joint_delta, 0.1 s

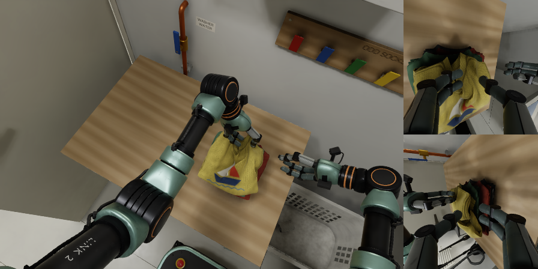R joints 35 -1 47 58 -86 84, 590 -34 919, 0 85 -53, 0 -53 -85, 30, tips 0 -24 146, 12 23 146, -12 23 147. L joints 33 -4 66 25 -96 95, 593 99 919, 1 -47 -88, 0 -88 47, 28, tips 0 23 146, 12 -22 147, -12 -22 147. Torso joints 811. Base. Camera 275 97 1608, 36 18 -91, 48 -88 2

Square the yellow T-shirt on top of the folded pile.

R500500500500500500499t500501500i500500500m500501500 L496504528500478507506t500503500i500497500m500496500
